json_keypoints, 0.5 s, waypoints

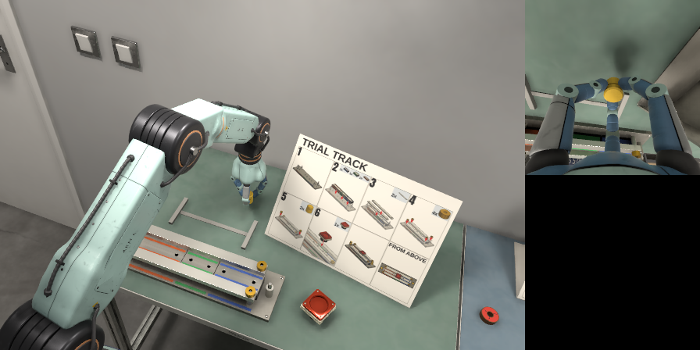R 606 -100 59, 0 0 -100, -30 -96 0, 20, tips 0 -16 146, 16 9 146, -16 10 146. Base. Camera -194 -376 1011, 67 20 -71, 34 -94 6
{"arm": {"points": [605.8, -100.1, 178.9, 612.0, -81.2, 58.9, 600.2, -119.3, 58.9], "thumb": [0.0, -16.4, 145.5], "index": [16.4, 8.7, 145.7], "middle": [-16.3, 9.6, 146.2]}, "base": [0.0, 0.0, 0.000]}

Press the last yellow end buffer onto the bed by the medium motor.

{"arm": {"points": [573.2, -99.4, 224.4, 577.0, -87.6, 104.4, 569.6, -111.6, 104.4], "thumb": [0.0, 4.5, 133.3], "index": [-12.2, -6.2, 127.0], "middle": [12.6, -7.1, 126.0]}, "base": [-0.2, 0.0, 0.000]}
